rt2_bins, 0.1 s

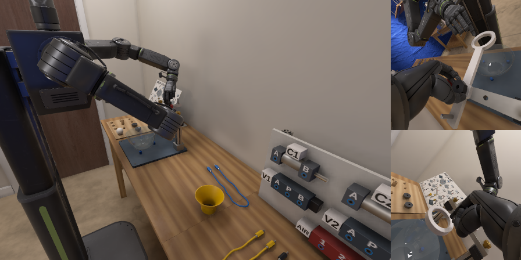R 345 136 250, 34 32 -88, 63 62 47, 0, tips 18 37 68, 15 40 105, 5 37 62, -9 34 56, -19 32 50. L 517 147 251, 0 0 -100, 66 75 0, 30, tips 12 -17 105, 21 -59 106, 5 -60 106, -8 -36 47, -18 -35 43. Base. Camera 59 -813 590, 50 75 -44, 83 -55 2

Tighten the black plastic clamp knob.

0 128 129 123 128 128 128 255 128 128 128 128 128 128 128 128 128 128 128 128 128 128 128 128 128 127 128 126 168 154 128 130 128 128 128 128 128 128 128 128 128 128 128 128 128 128 128 128
